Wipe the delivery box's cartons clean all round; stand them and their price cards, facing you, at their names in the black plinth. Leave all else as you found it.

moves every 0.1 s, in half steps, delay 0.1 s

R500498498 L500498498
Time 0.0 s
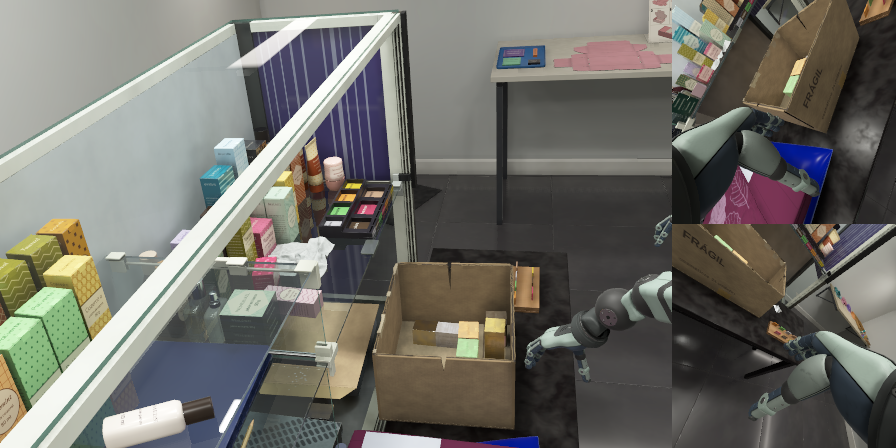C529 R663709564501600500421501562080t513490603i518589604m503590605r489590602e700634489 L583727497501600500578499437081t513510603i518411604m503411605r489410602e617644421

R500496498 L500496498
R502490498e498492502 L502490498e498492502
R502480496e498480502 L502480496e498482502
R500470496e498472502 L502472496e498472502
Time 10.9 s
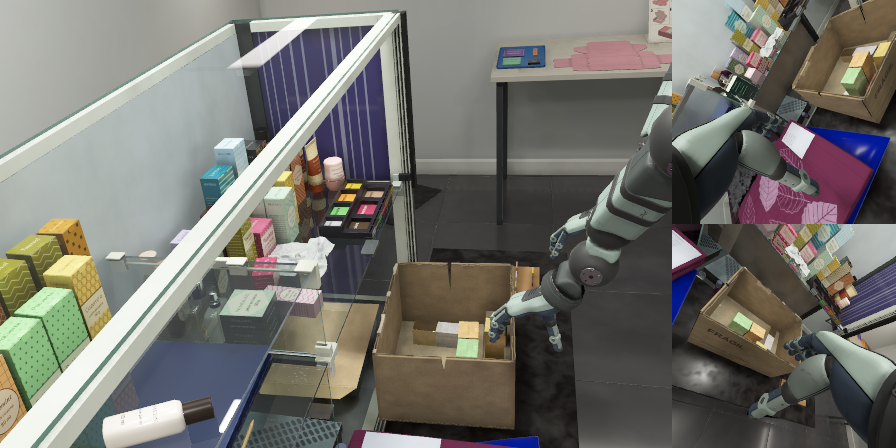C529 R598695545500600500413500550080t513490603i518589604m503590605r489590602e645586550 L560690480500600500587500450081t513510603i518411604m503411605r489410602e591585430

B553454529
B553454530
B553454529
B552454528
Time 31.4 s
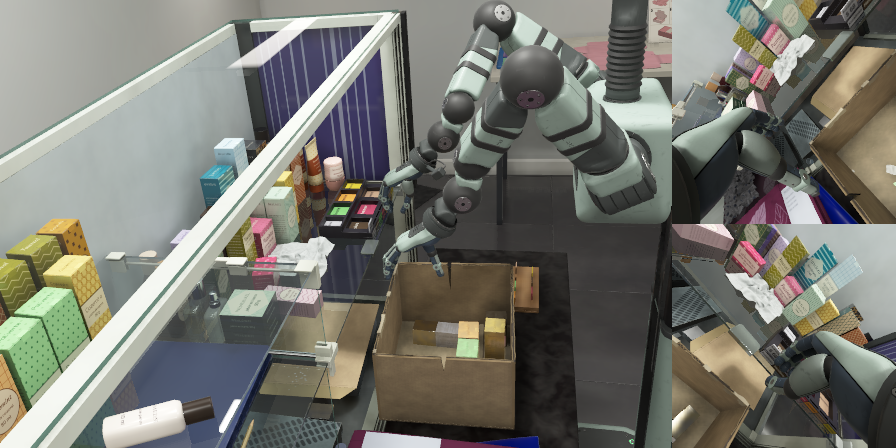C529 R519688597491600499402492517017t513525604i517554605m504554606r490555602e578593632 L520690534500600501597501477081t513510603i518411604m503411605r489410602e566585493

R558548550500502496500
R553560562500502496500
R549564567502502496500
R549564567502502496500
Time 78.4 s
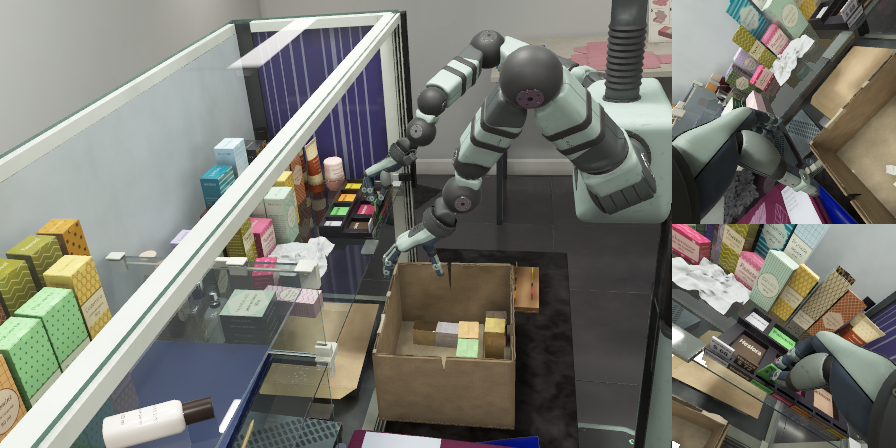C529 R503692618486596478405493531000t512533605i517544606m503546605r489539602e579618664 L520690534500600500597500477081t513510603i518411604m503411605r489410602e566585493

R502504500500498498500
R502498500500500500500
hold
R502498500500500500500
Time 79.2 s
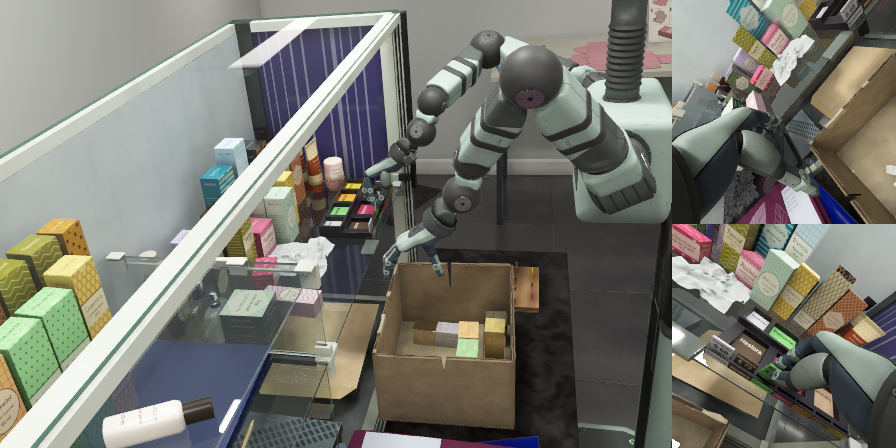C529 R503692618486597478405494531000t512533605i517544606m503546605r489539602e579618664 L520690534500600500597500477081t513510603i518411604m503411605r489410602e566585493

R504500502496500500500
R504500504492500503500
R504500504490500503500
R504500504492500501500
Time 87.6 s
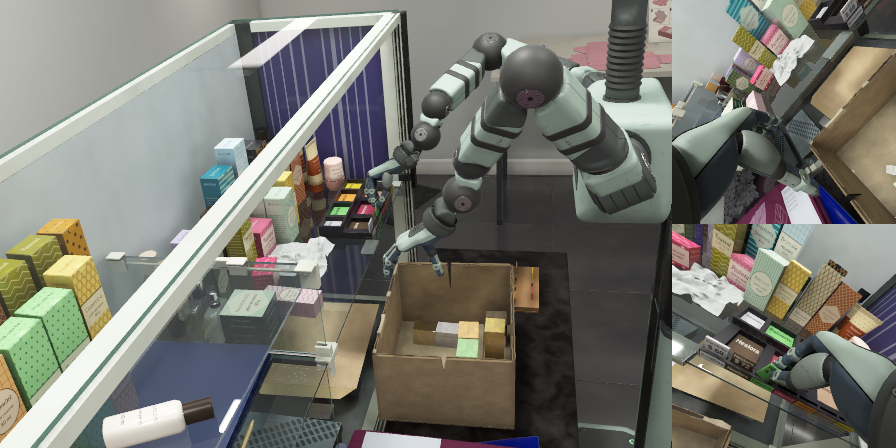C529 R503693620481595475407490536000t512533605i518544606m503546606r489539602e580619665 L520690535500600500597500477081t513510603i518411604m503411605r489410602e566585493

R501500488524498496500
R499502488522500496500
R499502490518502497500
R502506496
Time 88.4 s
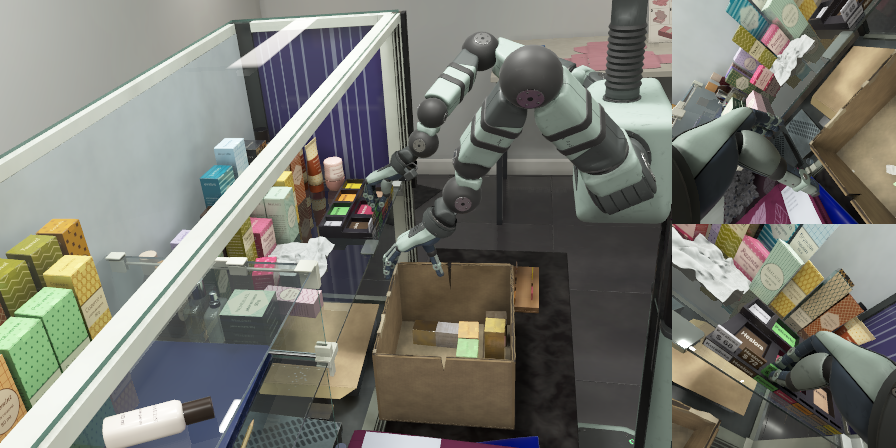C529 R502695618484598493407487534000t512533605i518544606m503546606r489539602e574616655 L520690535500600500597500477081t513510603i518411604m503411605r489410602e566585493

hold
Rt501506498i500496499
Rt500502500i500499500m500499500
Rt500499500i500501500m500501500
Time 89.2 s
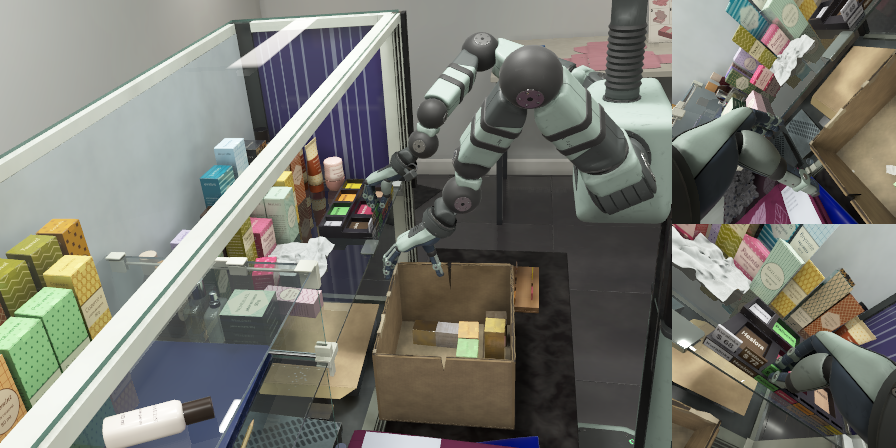C529 R502696617484599493407488533003t512531605i518545606m503548606r489540602e573617655 L520690534500600500597500477081t513510603i518411604m503411605r489410602e566585493

Rt501493499i500512500m500506499r500506499
Rt501493500i500509499m500507500r499516501
Ri500509499m500504500r500512500
Rt500498500i500502499
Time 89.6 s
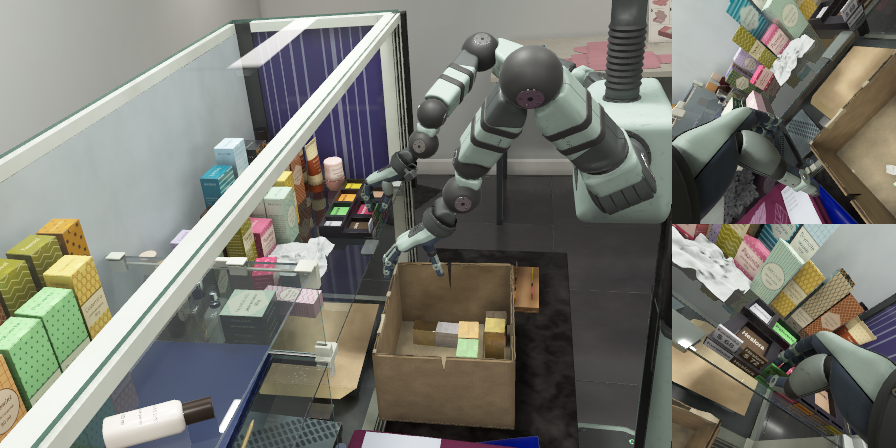C529 R502696617484598493407488533017t512525604i518555606m503554605r488553603e573617655 L520690534500600500597500477081t513510603i518411604m503411605r489410602e566585493

hold
hold
R502492500
R504482500
R510472499
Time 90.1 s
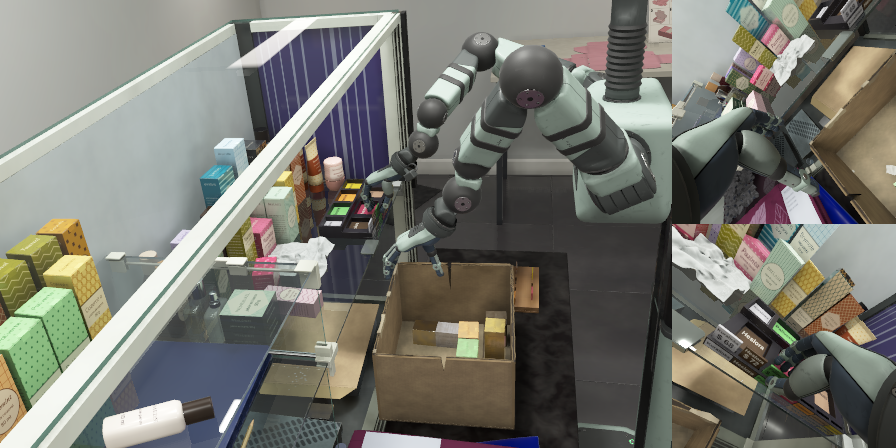C529 R502695617484598493407487533018t512524604i518555606m503554605r489555602e574616655 L520690534500600500597500477081t513510603i518411604m503411605r489410602e566585493

R520466497
R538466493
R557472490e515482509
R575482486500500498500
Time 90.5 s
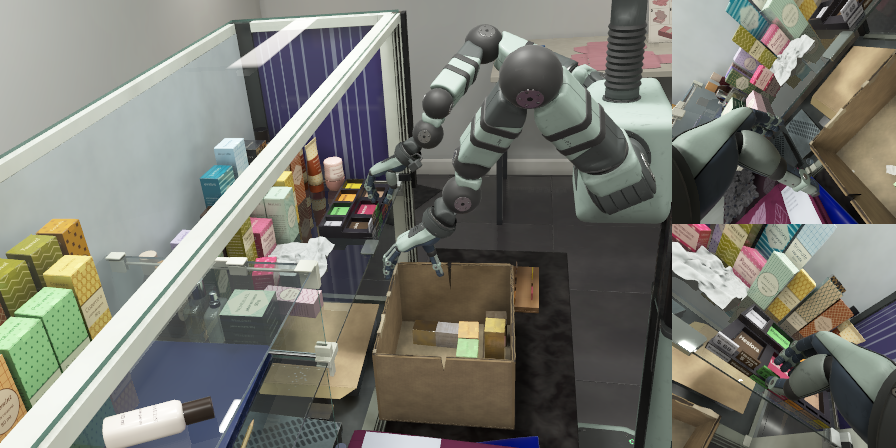C529 R508688616484598493407487533018t512524604i518555606m503554605r489555602e577611657 L520690534500600500597500477081t513510603i518411604m503411605r489410602e566585493

R585498490
R582518500502498498500
R573534513502498496500
R562554528503496492500
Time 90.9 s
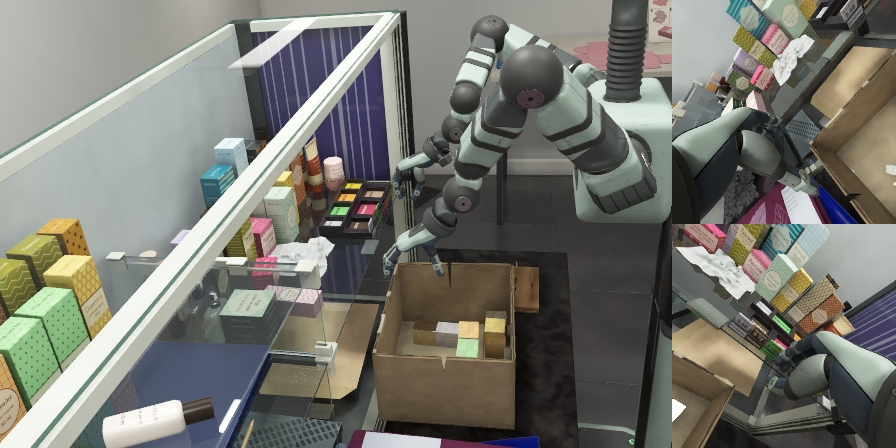C529 R526689615485599493406488532018t512524604i518555606m503554605r489555602e580608659 L520690534500600500597501477081t513510603i518411604m503411605r489410602e565585493

R555568540503496492500e507544540
R552574546503494492500e511558547
R550576547503494492500
R550576547503494492500
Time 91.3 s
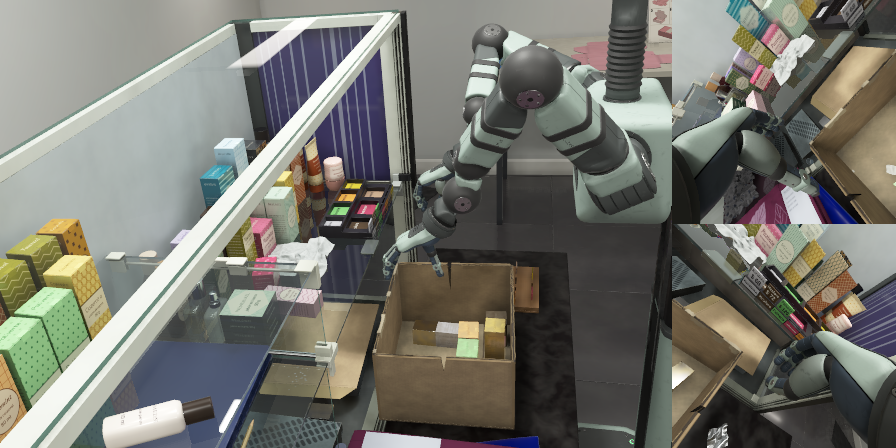C529 R537704624492600496404493529018t512524604i518555606m503554605r489555602e583619669 L520690534500600500597500477081t513510603i518411604m503411605r489410602e565585493

R549576545505494492500
R551572540505494492500
R557572536504496494500
R564566523502496496500e554562546
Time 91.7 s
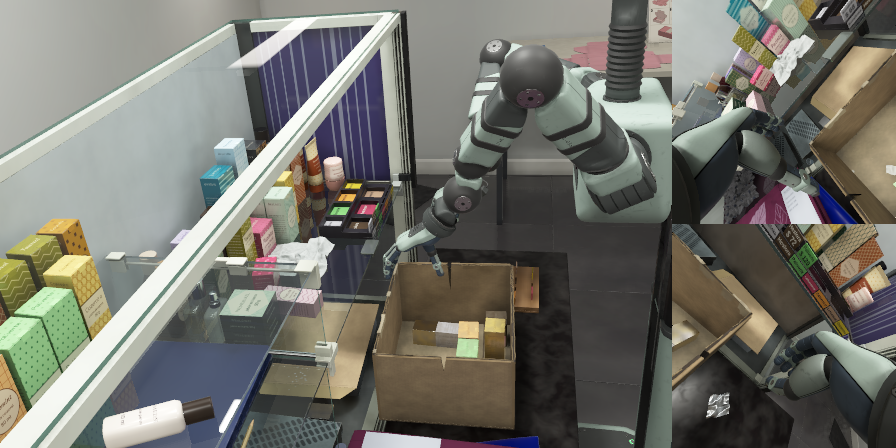C529 R549721633498600499403498524018t512524604i518555606m503554605r489555602e591632679 L520690535500600500597500477081t513510603i518411604m503411605r489410602e566585493

R569558511502496496500e549556537
R566548499e542550527
R563540489e544548525
R557534486e554552522
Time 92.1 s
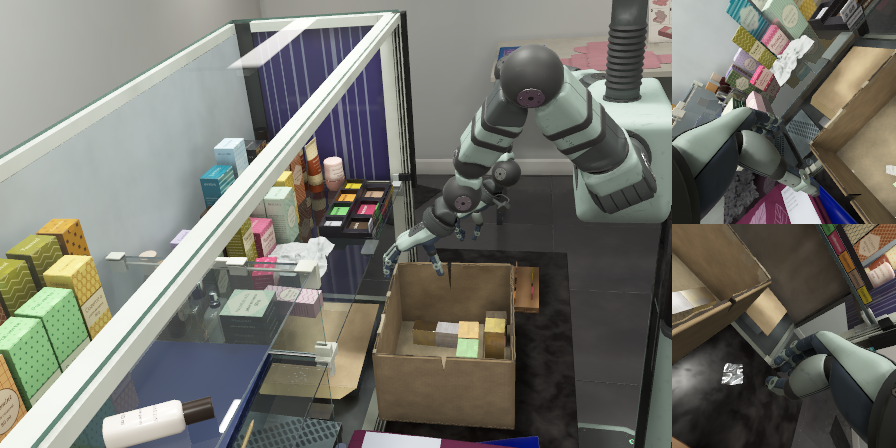C529 R563734635501600500403501523018t512524604i518555606m503554605r489555602e602643686 L520690535500600500597500477081t513510603i518411604m503411605r489410602e566585493

R543526489e549548516
R533520492e533544508
R527518492e512544497
R525518492e497552488
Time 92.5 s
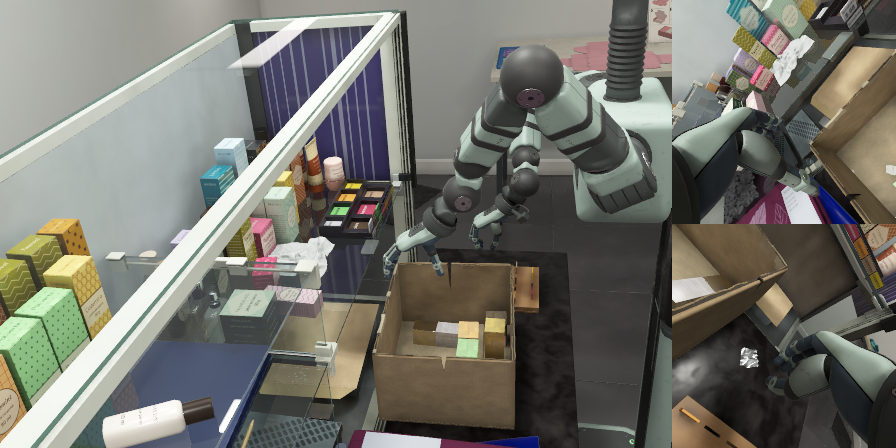C529 R572740633501600500403501523018t512524604i518555606m503554605r489555602e609654688 L520690535500600500597500477081t513510603i518411604m503411605r489410602e565585493

R528518494e493556484
R532518494e498568478
R538518493e510578475
R543520491e539580479
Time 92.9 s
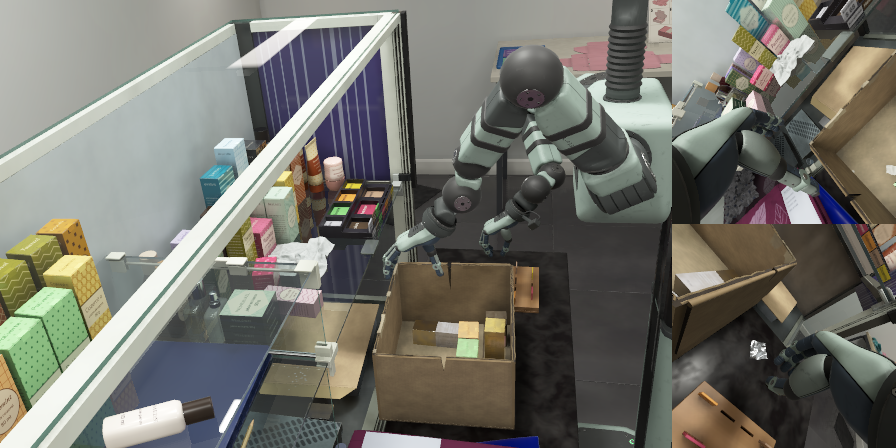C529 R579744631501600499403501523018t512524604i518555606m503554605r489555602e610668684 L520690535500600500597500477081t513510603i518411604m503411605r489410602e565585493

R545520491e577572486
R547522491e602558491
R555528490e601548487
R561534488502500500500e589540481
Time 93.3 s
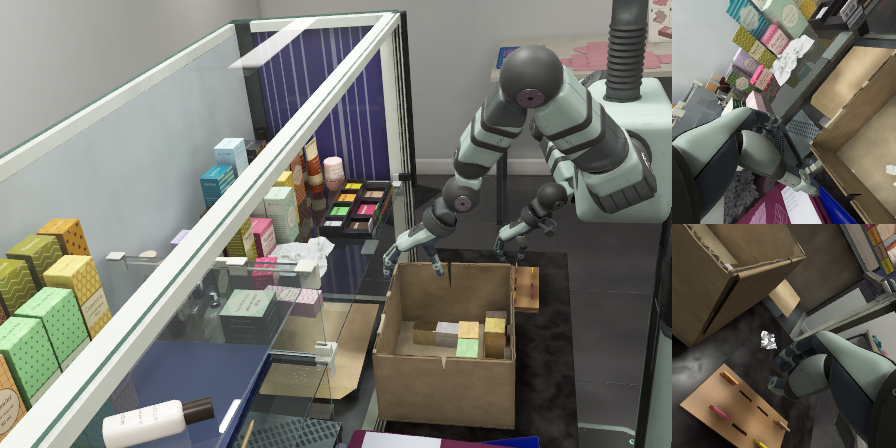C529 R589749629500600499403501523018t512524604i518555606m503554605r489555602e629682681 L520690535500600500597500477081t513510603i518411604m503411605r489410602e565585493

R553542488e565526483
R539550489e543516485
R522550494e527512490
R510544497e518508493
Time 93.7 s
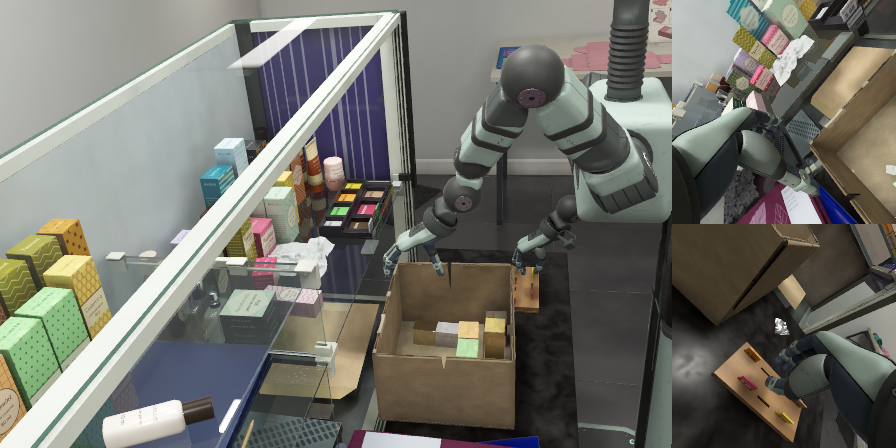C529 R599759627501600500403501523018t512524604i518555606m503554605r489555602e640687677 L520690535500600500597501477081t513510603i518411604m503411605r489410602e565585493

R504532498e508506495
R504520498
hold
R502502498
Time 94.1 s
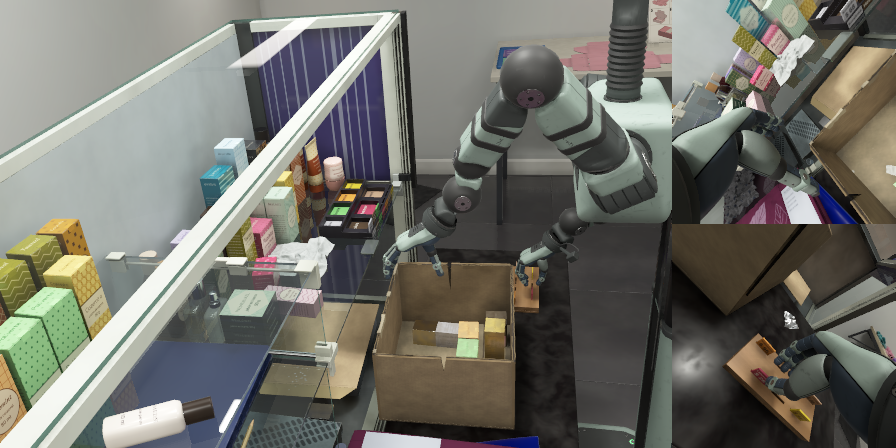C529 R600766627501600500403501523018t512524604i518555606m503554605r489555602e641688676 L520690535500600500597500477081t513510603i518411604m503411605r489410602e565585493

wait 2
R502498500
hold
R502502500
R500512500
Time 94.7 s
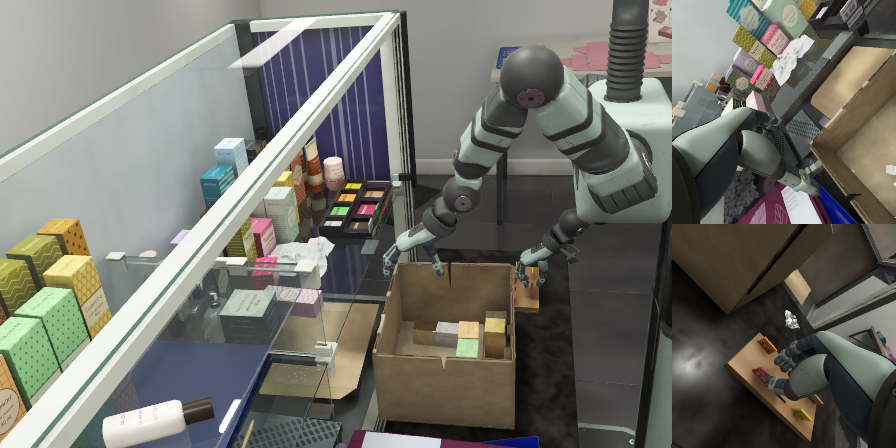C529 R600766627501600500403501523018t512524604i518555606m503554605r489555602e641688676 L520690535500600500597500477081t513510603i518411604m503411605r489410602e565585493

R500520500500500502500
R502526502
R502526500
R500520500
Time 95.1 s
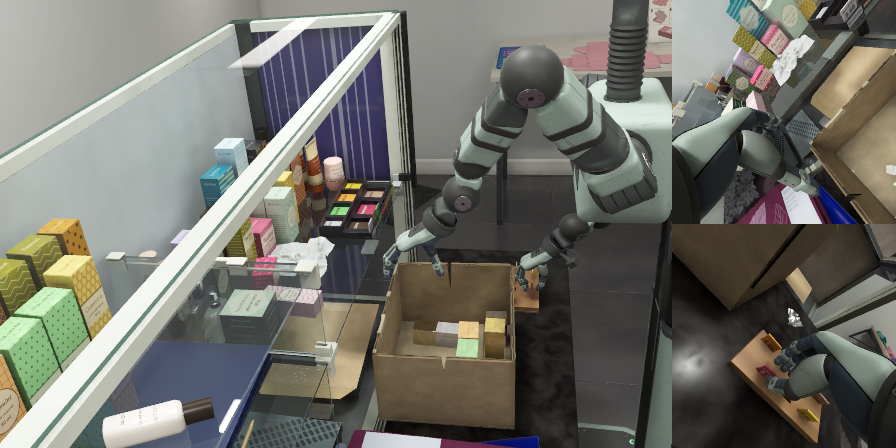C529 R600771627500600500403500523018t512524604i518555606m503554605r489555602e640689675 L520690535500600500597500477081t513510603i518411604m503411605r489410602e565585493

R502514500
hold
hold
hold
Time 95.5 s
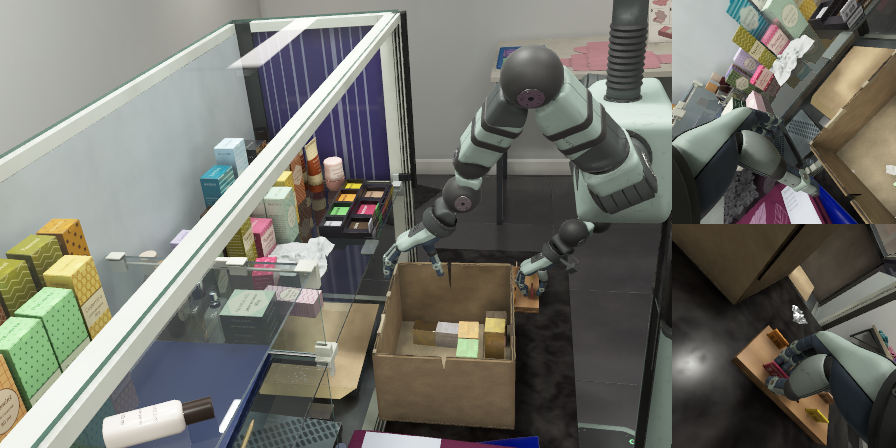C529 R600774627500600500403500523018t512524604i518555606m503554605r489555602e640690674 L520690535500600500597500477081t513510603i518411604m503411605r489410602e565585493

Rt500502501i500496500m501496500r500497500
Rt500504501i500494500m501494500r500495500
Rt500505500i500494500
Rt500506500i500493500m500494500r500495500
Rt500506500i500493500m500494500r500495500
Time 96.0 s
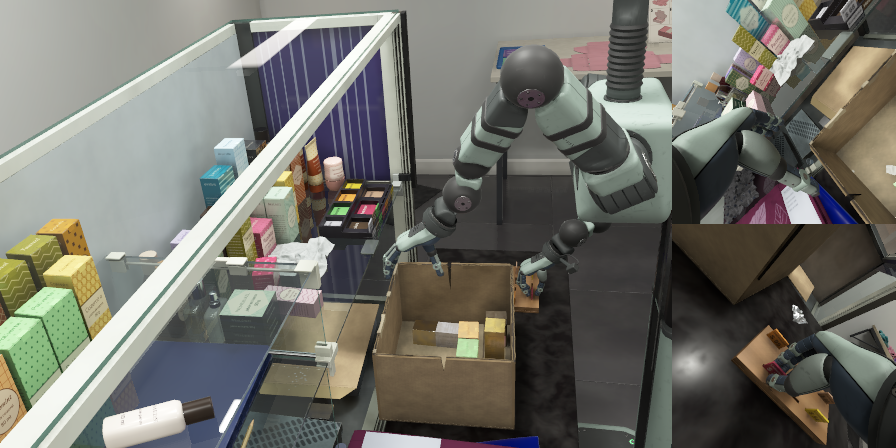C529 R600774627500600500403500523007t513529605i518548606m504548606r489549602e640690674 L520690535500600500597500477081t513510603i518411604m503411605r489410602e565585493

Rt500505500i500494500m500494500r500495500
Rt500506499r501495500
Rt500504499i500496499m500499499r501494500
Rt501508497i500494498m500498498r500493500
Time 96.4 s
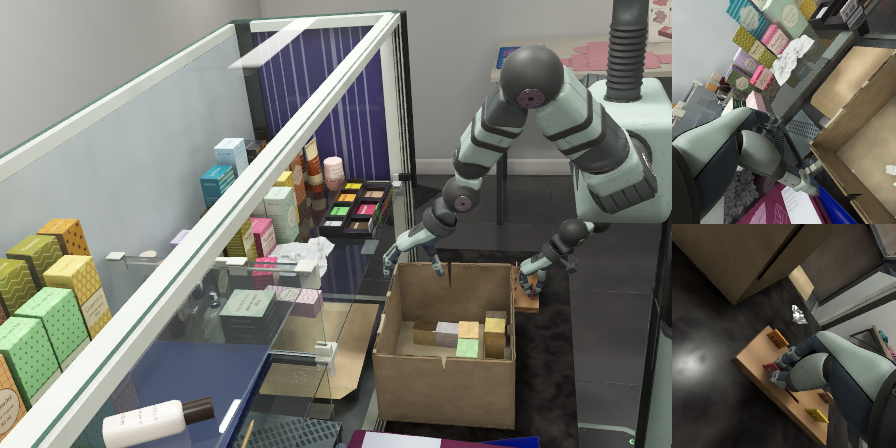C529 R600773627500600500403500523000t512532605i518544606m504544606r490543602e640690674 L520690535500600500597500477081t513510603i518411604m503411605r489410602e565585493

Rt501510496i499493497
R502498498m500497498
R502492498t501510497i499493498m500496499
R498484498
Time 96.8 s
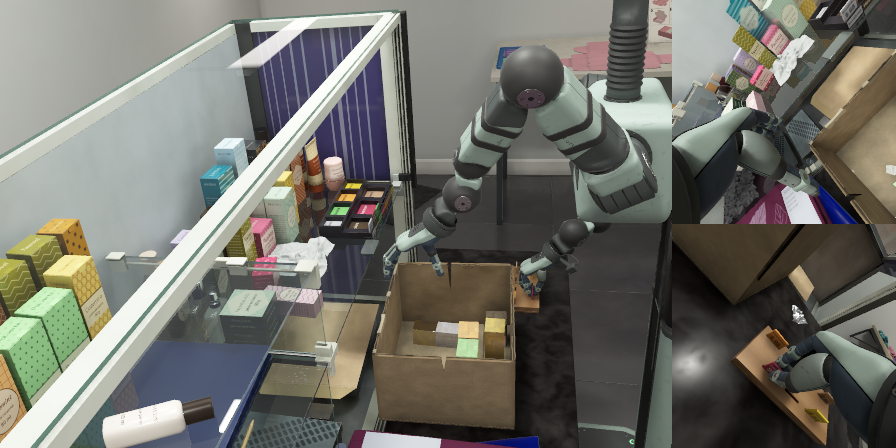C529 R600773627500600500403500523000t512533604i517544606m503545605r489538602e640690674 L520690535500600500597500477081t513510603i518411604m503411605r489410602e565585493

R492476501i500492497m500496498
R482464503
R468452504
R451444510e488472523
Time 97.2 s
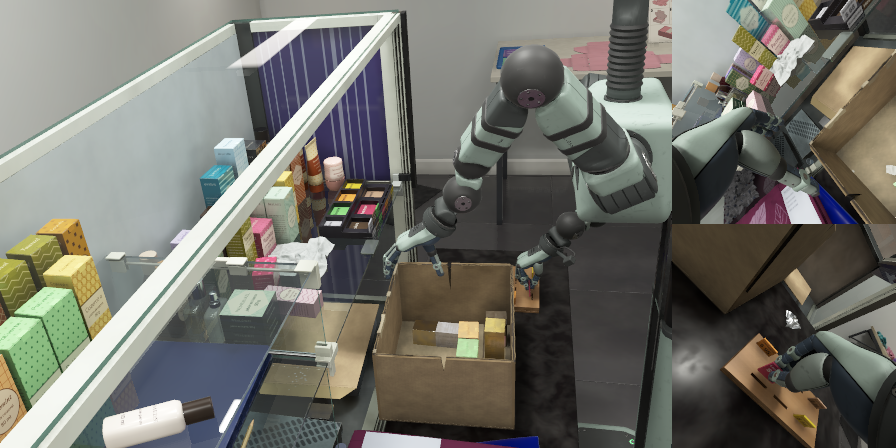C529 R595765628500600500403500523000t512532605i519543606m503544605r489538602e638687677 L520690535500600500597501477081t513510603i518411604m503411605r489410602e565585493

R437438513e484464527
R429434513e476458530
R423434514e472448534
R431440511498500500500
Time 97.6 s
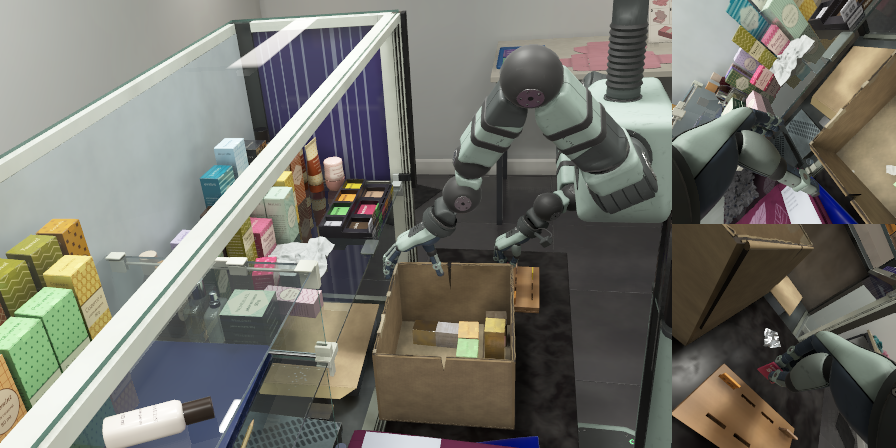C529 R579751632500600500403500523000t512532605i519543606m503544605r489538602e634678683 L520690535500600500597500477081t513510603i518411604m503411605r489410602e565585493

R450454508
R464464507e479456520
R466468504
R468468504
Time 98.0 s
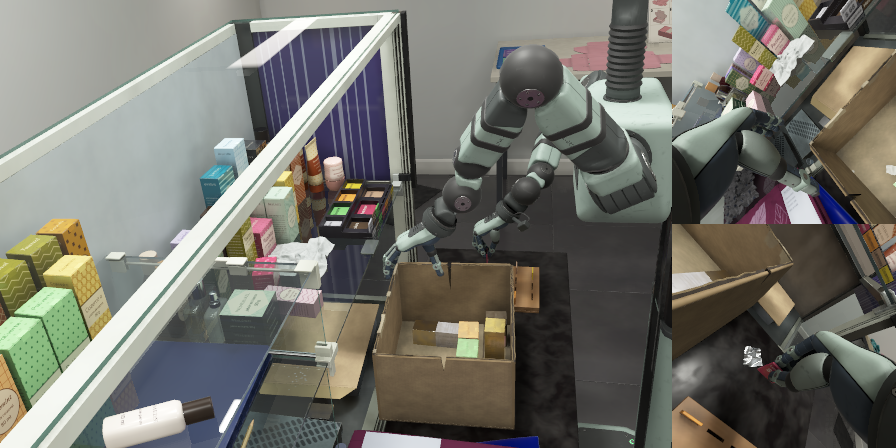C529 R569742634499600500403499523000t512532605i519543606m503544605r489538602e629668688 L520690535500600500597500477081t513510603i518411604m503411605r489410602e565585493

R468468504
R466468506e452482500
R465468509e442478496
R461462509e437478495
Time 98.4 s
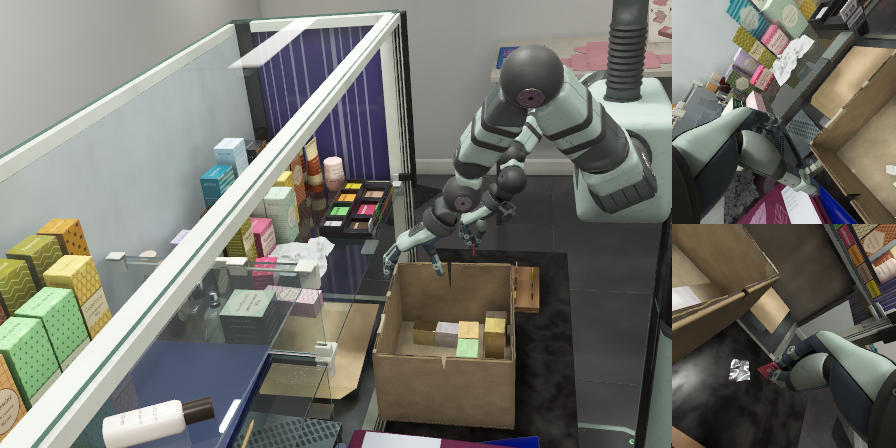C529 R560734635499600499403499523000t512532605i519543606m503544605r489538602e620663689 L520690535500600500597500477081t513510603i518411604m503411605r489410602e565585493

R450446504498498498500
R444430498496500498500
R447422488492500499500
R450416480490500499500e441444486
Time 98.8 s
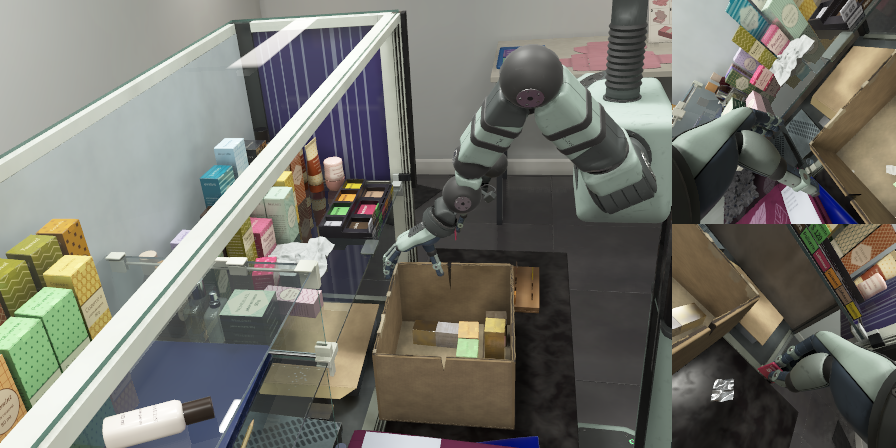C529 R548720635499600495402501522000t512532605i519543606m503544605r489538602e607656686 L520690535500600500597500477081t513510603i518411604m503411605r489410602e565585493

R454412473488500499500e443422484
R456412471488500499500e453416483 Le498502500
R456410469488500499500e462416481
R454412471488500499500e472420480
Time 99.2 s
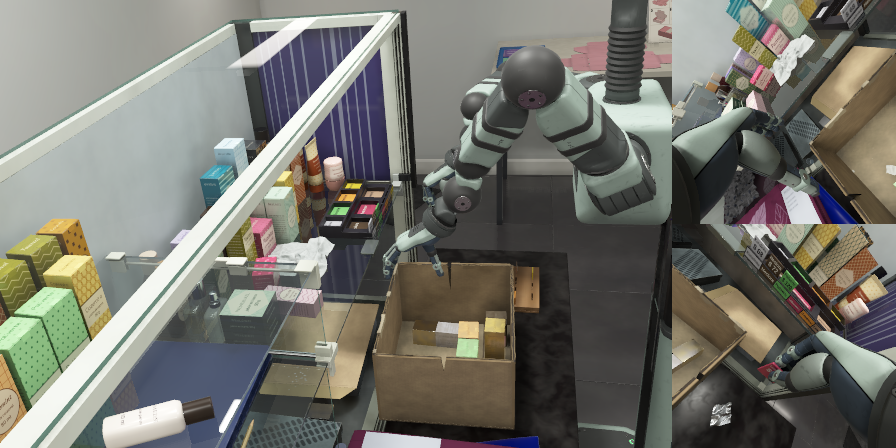C529 R538701629500599486402503522000t512532605i519543606m503544605r489538602e596638683 L520690535499600500597501477081t513510603i518411604m503411605r489410602e566585493

R452418473488500499500e478430480
R444428480488500501500e480450479
R435444489490500501500
R426462499
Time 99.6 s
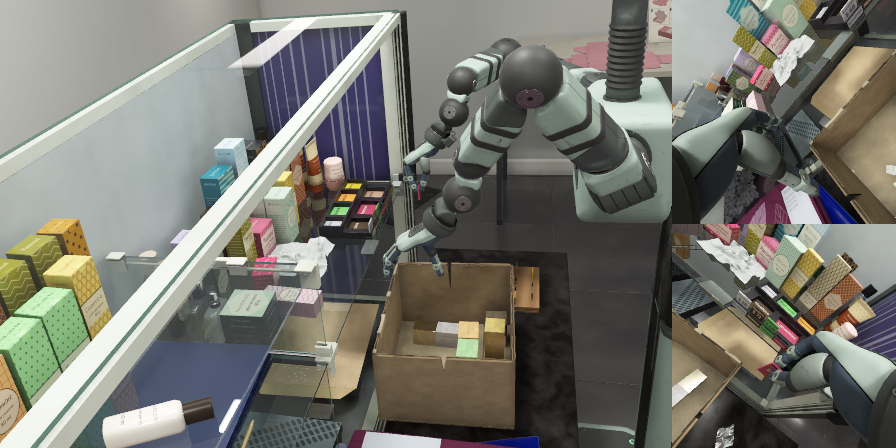C529 R525685624501597478403506522000t512532605i519543606m503544605r489538602e592627679 L520690534500600500597500477081t513510603i518411604m503411605r489410602e565585493

R419482510
R423500514498500502500
R439514514
R459522511
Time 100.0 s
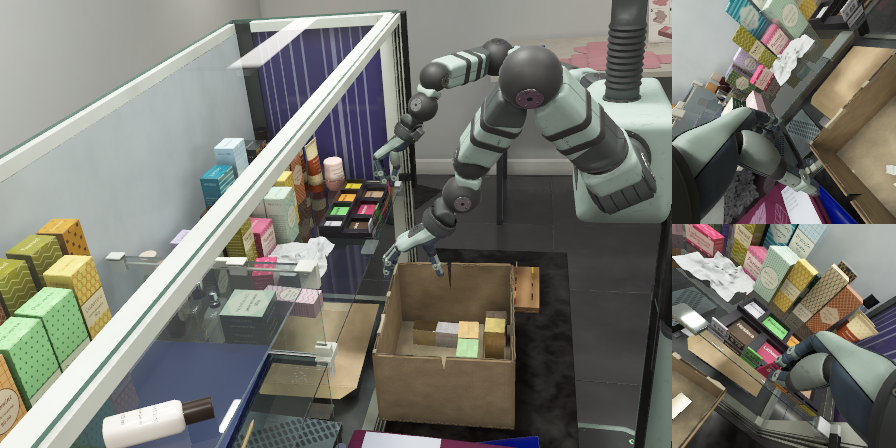C529 R508685627501597476402506521000t512532605i519543606m503544605r489538602e585627673 L520690534500600500597500477081t513510603i518411604m503411605r489410602e565585493

R478524506
R494522500
R502518500
R502510500t502511496
